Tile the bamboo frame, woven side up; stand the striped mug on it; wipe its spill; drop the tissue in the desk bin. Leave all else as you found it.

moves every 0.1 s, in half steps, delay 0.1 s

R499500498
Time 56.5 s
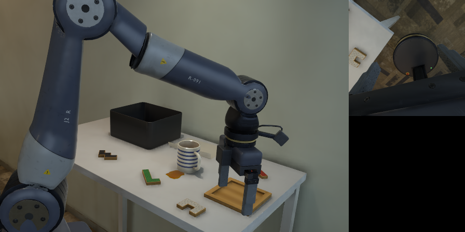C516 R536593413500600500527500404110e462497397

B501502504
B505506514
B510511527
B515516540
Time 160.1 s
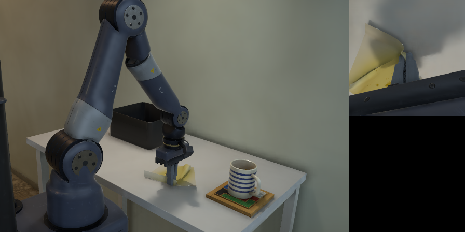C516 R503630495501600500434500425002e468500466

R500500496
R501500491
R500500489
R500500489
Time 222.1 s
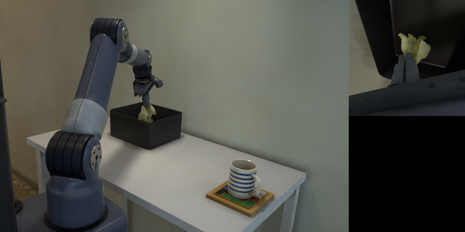C516 R474595603509591540467540415002e453515501

R500496496
hold
hold
R499498498
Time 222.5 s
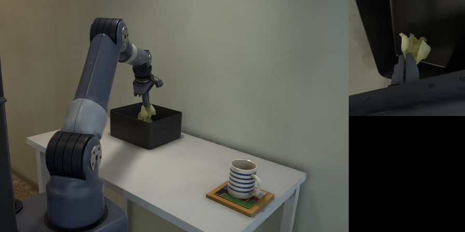C516 R474594603509591540467540415002e453515501

hold
hold
hold
hold
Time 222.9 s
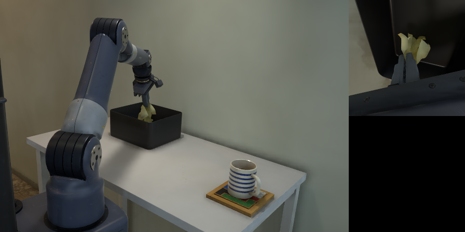C516 R474594603509591540467540415002e453515501

hold
hold
hold
hold
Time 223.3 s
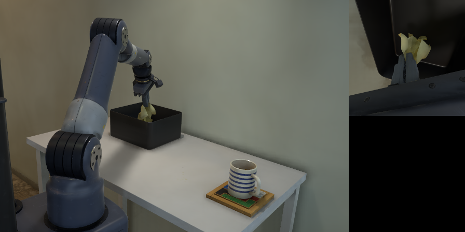C516 R474595603509591540467540415002e453515501

hold
hold
hold
hold
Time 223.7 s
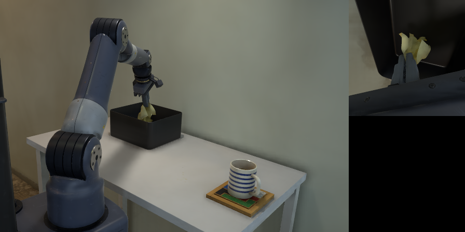C516 R474595603509591540467540415002e453515501

R501496497500500500540
R501496497500500500540
R501498497500500500540
R500498496500500500540
